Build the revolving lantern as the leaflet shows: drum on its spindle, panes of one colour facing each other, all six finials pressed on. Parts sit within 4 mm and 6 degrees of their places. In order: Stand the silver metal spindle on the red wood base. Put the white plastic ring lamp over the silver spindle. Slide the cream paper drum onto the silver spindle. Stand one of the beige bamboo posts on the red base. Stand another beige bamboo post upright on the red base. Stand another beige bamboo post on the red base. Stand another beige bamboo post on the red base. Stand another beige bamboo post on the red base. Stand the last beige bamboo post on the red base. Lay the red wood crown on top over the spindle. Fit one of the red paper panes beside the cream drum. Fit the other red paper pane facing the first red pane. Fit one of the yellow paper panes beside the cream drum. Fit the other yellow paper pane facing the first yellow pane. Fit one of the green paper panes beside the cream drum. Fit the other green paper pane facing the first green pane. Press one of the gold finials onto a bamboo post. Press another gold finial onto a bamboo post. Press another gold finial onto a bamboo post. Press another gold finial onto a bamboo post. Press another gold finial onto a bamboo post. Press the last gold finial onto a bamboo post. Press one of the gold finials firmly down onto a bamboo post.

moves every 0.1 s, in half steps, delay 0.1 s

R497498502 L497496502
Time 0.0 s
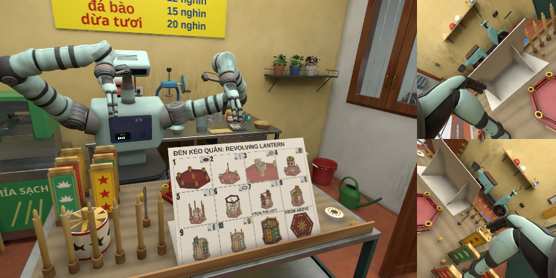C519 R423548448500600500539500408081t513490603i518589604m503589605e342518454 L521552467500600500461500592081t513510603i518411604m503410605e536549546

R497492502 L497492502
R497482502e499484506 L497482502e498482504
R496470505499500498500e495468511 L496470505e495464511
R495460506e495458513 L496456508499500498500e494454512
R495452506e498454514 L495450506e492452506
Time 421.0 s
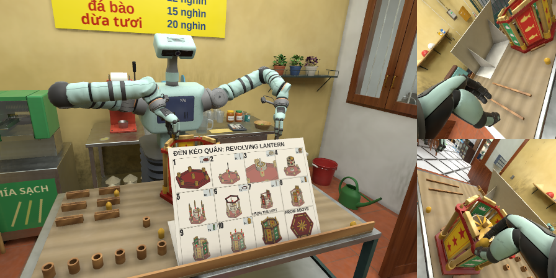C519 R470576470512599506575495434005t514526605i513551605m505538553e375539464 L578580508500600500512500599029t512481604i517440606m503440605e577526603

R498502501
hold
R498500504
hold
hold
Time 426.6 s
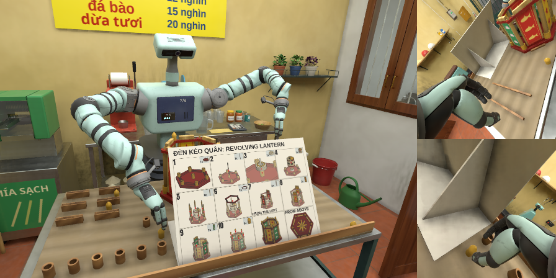C519 R470614393515599504559495420020t513517604i513562606m505537562e396550457 L578580508500600500512500599029t512481604i517440606m503440605e577525604

hold
R500498503
hold
R498498504
R499498506
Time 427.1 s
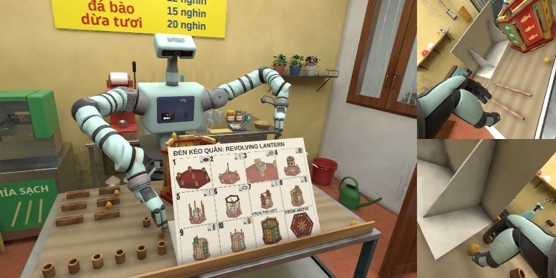C519 R470615393515599504559495420020t513517604i513562606m505537562e396550457 L578580508500600500512500599029t512481604i517440606m503440605e577525604

hold
hold
hold
R498500501
R500506503t500501500i500499500
R501508502
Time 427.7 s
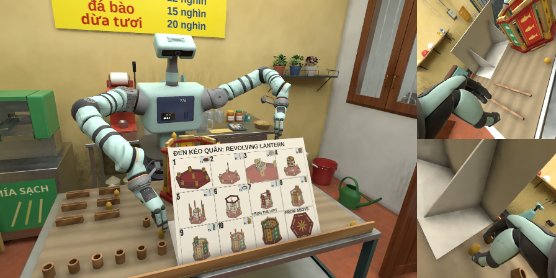C519 R470615394515599504559495420020t513517604i513562606m505537562e396551457 L578580508500600500512500599029t512481604i517440606m503440605e577525604

R500508503
R498508501498500501500
R498508501t500501500i500499500
R498508501t500503499i500496499
R497508502t500501500i500499500
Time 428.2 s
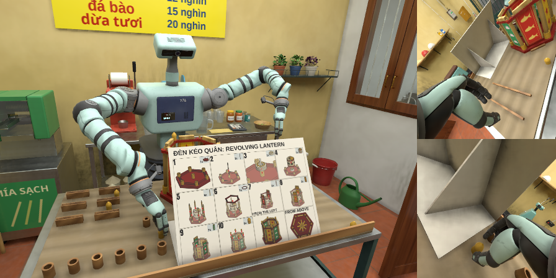C519 R470619394514599504559495420018t513518604i513560605m505537562e397553457 L578580508500600500512500599029t512481604i517440606m503440605e577525604

R498508504
R500508503
R500508503t500502500i500496499
R500508503t500501500i500499500
hold
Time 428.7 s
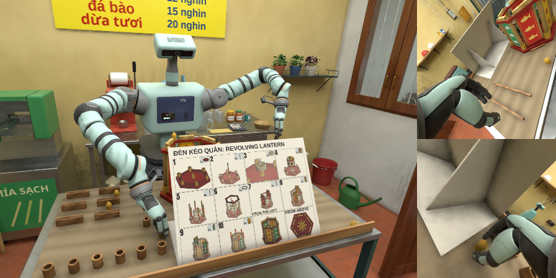C519 R471622394514599504559495420015t513520604i513558605m505537562e398554457 L578580508500600500512500599029t512481604i517440606m503440605e577525604

Rt500499500
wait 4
R497496502
hold
hold
Rt500502500i500497500
Rt500507500i500492500
Rt500511500i500489500
Rt500501500i500497499
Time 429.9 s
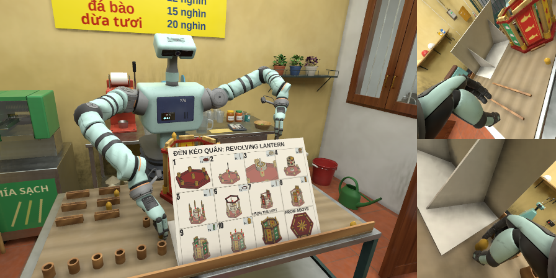C519 R470622394514599504559495420011t513522604i513555606m505537562e398554457 L578580508500600500512500599029t512481604i517440606m503440605e577525604

Rt501506499i501493498m500500499
Rt501509497i502491496m500500497
Ri501492498
Rm500500497
Rm500500497
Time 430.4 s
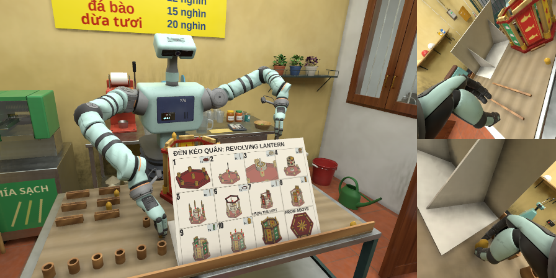C519 R470622394514599504559495420005t513526604i513551605m506537560e398554457 L578580508500600500512500599029t512481604i517440606m503440605e577525604

Ri501492497
Rt500507498m500500497
hold
hold
R497486502m500500498
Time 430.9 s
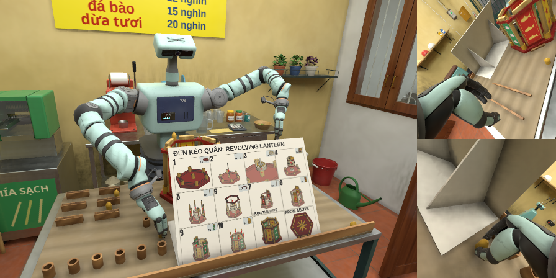C519 R470622394514599504559495420005t513526604i513551605m506537556e398554457 L578580508500600500512500599029t512481604i517440606m503440605e577525604

R497474502
R497460502
R495448503i501493498m500501498
R490440510
R483434514
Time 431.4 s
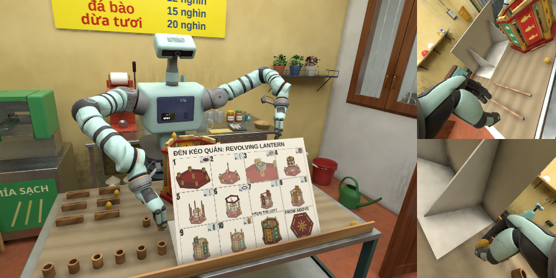C519 R470612394514599504559494420006t513526604i513551605m506538553e395548457 L578580508500600500512500599029t512481604i517440606m503440605e577525604

R474434519
R467434523e465454513
R470432526
R475430530503498500500
R484430533
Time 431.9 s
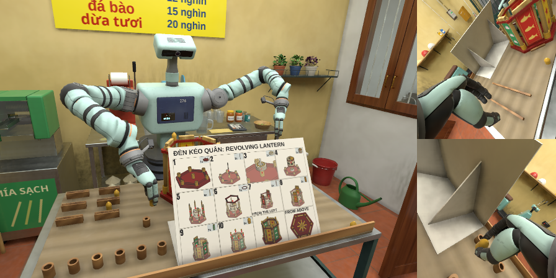C519 R463594399514599503559494420006t513526604i513551605m506538553e384535461 L578580508500600500512500599029t512481604i517440606m503440605e577525604

R494432533500496500500
R498430536500494500500
R499430537503494500500
R499432537503496500500
R499436537500496500500
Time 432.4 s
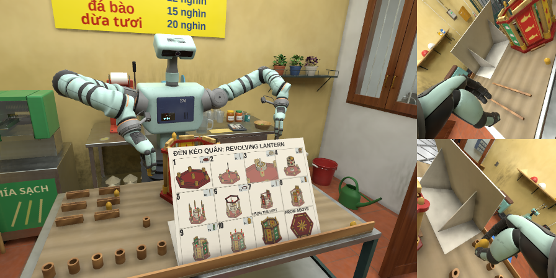C519 R462576409514599505562495422006t513526604i513551605m506538553e378526466 L578580508500600500512500599029t512481604i517440606m503440605e577525603

R508446536500494500500
R521458534500494500500
R543478533502494499500
R560492533503494500500
R567498536501494502500e546486489
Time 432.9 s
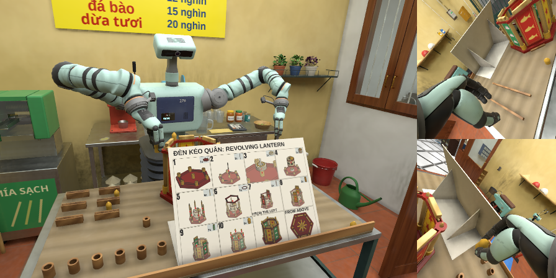C519 R469565418514599506566495425006t513526604i513551605m506538553e382522467 L577580509500600500512500599029t512481604i517440606m503440605e577525603

R568500537500494500500
R565500537499494498500
R563500534499494498500
R564498531499494498500
R565498530500494500500
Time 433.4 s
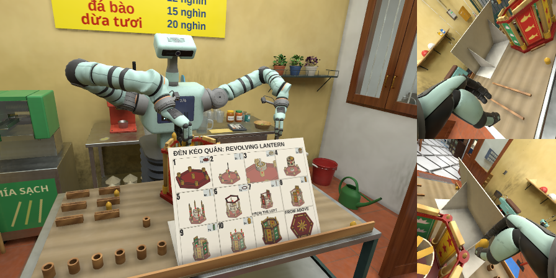C519 R488566428513599506570495429006t513526604i513551605m506538553e396519464 L578580509500600500512500599029t512481604i517440606m503440605e577525604

R568500530502494499500
R566500531500494497500
R553504526499496498500
R534510517
R518516512499498498500
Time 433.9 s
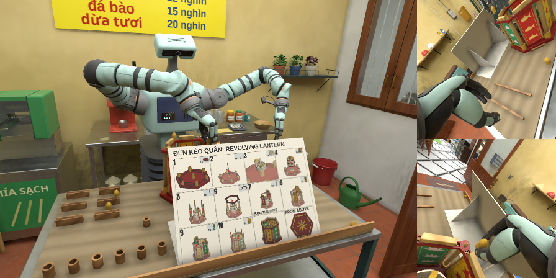C519 R505567436513599507574495433006t513526604i513551605m506538553e410520464 L578580508500600500512500599029t512481604i517440606m503440605e577525604

R506518508
R501512504
hold
hold
R497496502
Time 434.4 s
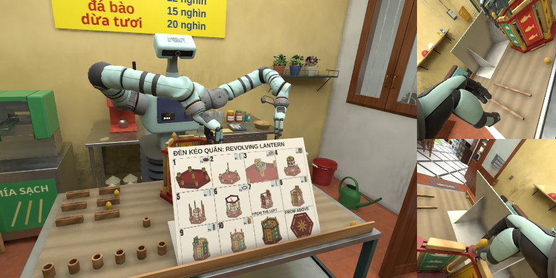C519 R507571437513599507574495433006t513526604i513551605m506538553e411521463 L578580508500600500512500599029t512481604i517440606m503440605e577525604

hold
R497498502498500501500
R498500504
R497500507498500501500
R497500507497500502500
R498500504t501508498
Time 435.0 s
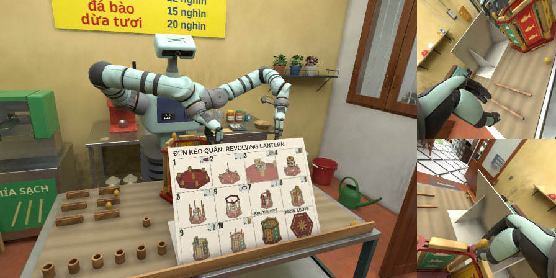C519 R507572438512599505574495433006t513526604i513551605m506538553e411520464 L578580508500600500512500599029t512481604i517440606m503440605e577525604

R497502502
R495502503
R494502502
hold
R497500502
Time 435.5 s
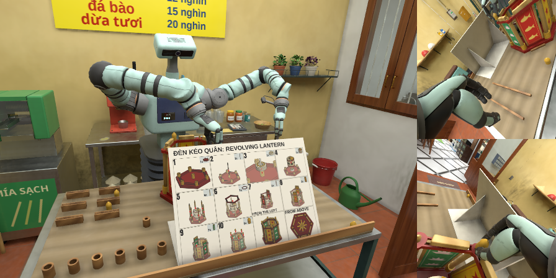C519 R507573438512599505574494433006t513526604i513551605m506538553e411521463 L578580508500600500512500599029t512481604i517440606m503440605e577525604

R497502502
R497502502
R497502502
R497502502
R497502502
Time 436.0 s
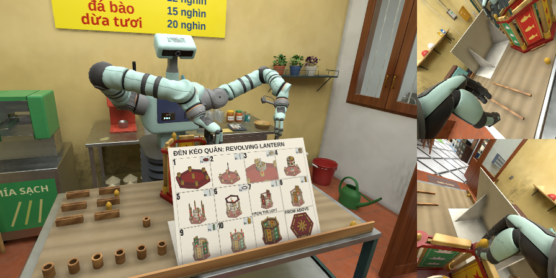C519 R507574438512599505574495433006t513526604i513551605m506538553e411521463 L578580508500600500512500599029t512481604i517440606m503440605e577525604

R497504502
hold
R498502501
hold
R497498502
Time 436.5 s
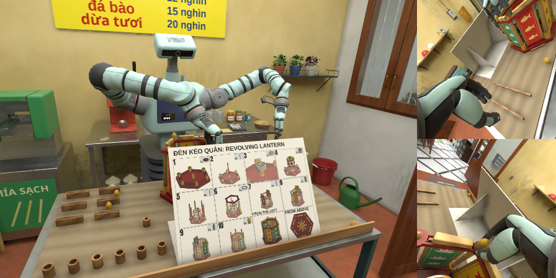C519 R507575438512599505574494433006t513526604i513551605m506538553e411522463 L578580509500600500512500599029t512481604i517440606m503440605e577525604

hold
hold
Rt501510497i501491497
R497502500t502515495i502486495
R496506498t502516495i502485495
R496508498i503485495
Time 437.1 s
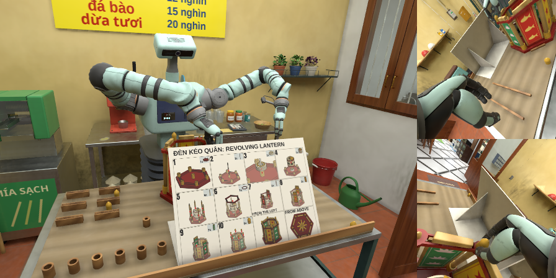C519 R507576438512599505574494433005t513527604i513551605m506538553e411522463 L578580509500600500512500599029t512481604i517440606m503440605e577525604

R497508500t502515495
R497508500i503484494
hold
R497508500
hold
R496508501
hold
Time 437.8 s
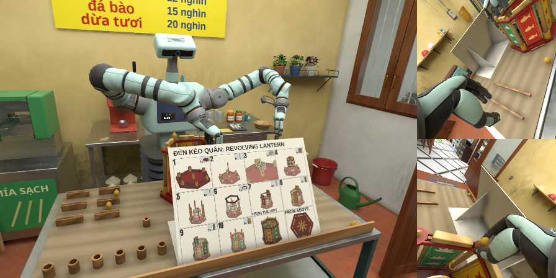C519 R507576438512599505574494433004t514528604i514551605m506538553e412522463 L578580509500600500512500599029t512481604i517440606m503440605e577526603

R496508501
hold
R498508501
hold
R496508501
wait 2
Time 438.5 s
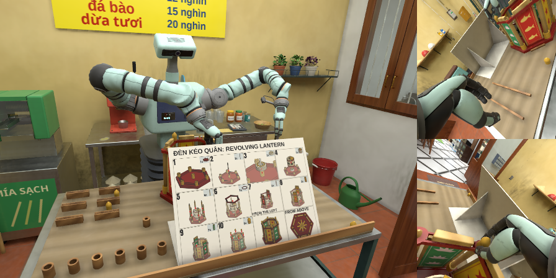C519 R507577438512599505574494433004t514528604i514551605m506538553e411523463 L578580509500600500512500599029t512481604i517440606m503440605e577526603

hold
R497504500t501513496i502486495
R497500500t501511496i501488496
R498500501t500508497i500491497
R498498501
R497496502
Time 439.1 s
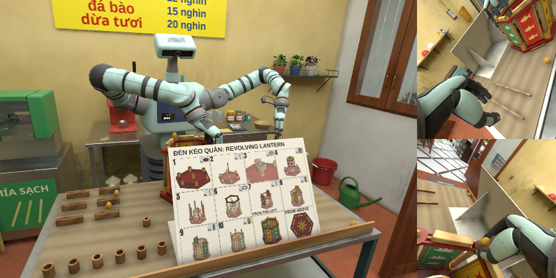C519 R507576438512599505574494433005t513527603i513551605m506538552e412522463 L578580508500600500512500599029t512481604i517440606m503440605e577525603

R497496502
hold
R497494502
hold
hold
hold
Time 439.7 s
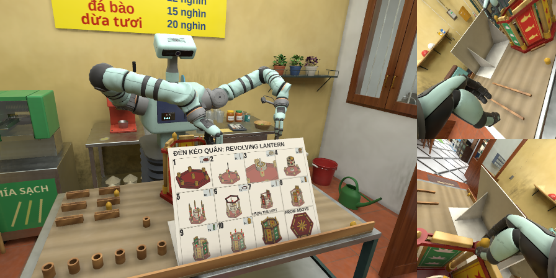C519 R507576438512599505574495433005t513527603i513551605m506538552e412522463 L578580508500600500512500599029t512481604i517440606m503440605e577525604

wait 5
R497500502
R497502502
R497502502
R497502502
hold
hold
Rt501504499i501495499
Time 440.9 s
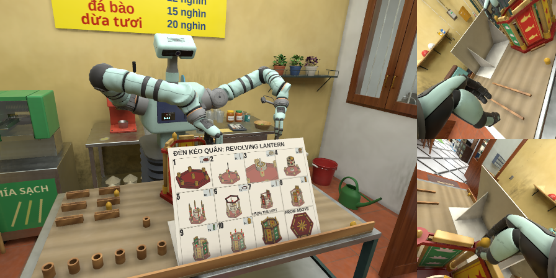C519 R507577438512599505574494433006t513527603i513552605m506538552e412522463 L578580509500600500512500599029t512481604i517440606m503440605e577525604

Rt500499500i500499500
Ri500501500
Rt500498500i500502500
Rt500498500i500502500
Rt500497500i500503500
Rt500498500
Rt500499500
Ri500502500m500499503
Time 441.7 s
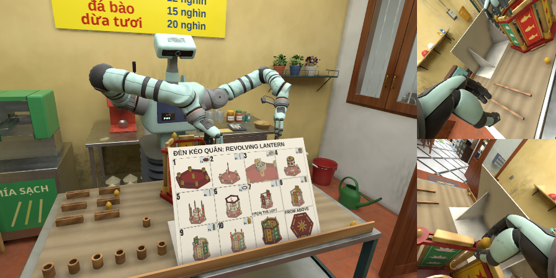C519 R507577438512599505574495433011t513523604i513556605m506538553e412523463 L578580508500600500512500599029t512481604i517440606m503440605e577525604

Rt500499501i500502500m500499506
Rt500498501i500503500m500499507
Rt500498501m500499506
R498490501t500498500m500500504
R497478502
R494464502t500498500i500501500
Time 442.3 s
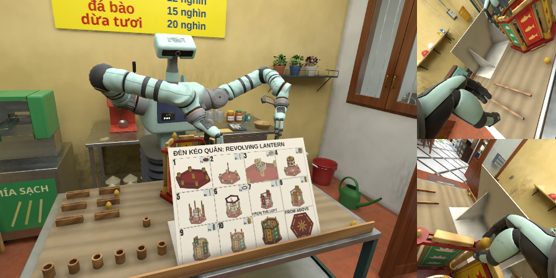C519 R507576438512599505574495433015t513521604i513559605m506536561e412522463 L578580508500600500512500599029t512481604i517440606m503440605e577525604

R496450501m499500501
R490446500500506500500t500498500i500501500
R478452496500512500500i500501500
R465468495500518500500
R455482492500526500500
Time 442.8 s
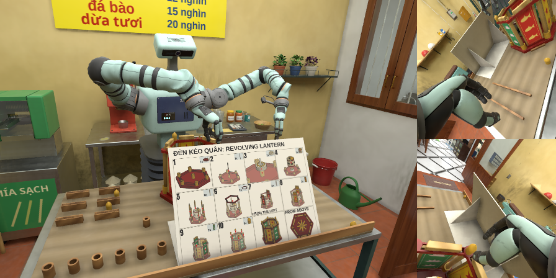C519 R503564437512599504568494427018t512518604i513560605m505536562e408515466 L578580509500600500512500599029t512481604i517440606m503440605e577525604

R453494492500530500500
R450498491500530500500
R450498491500530500500
R450496491501530502500
R450496491501530502500
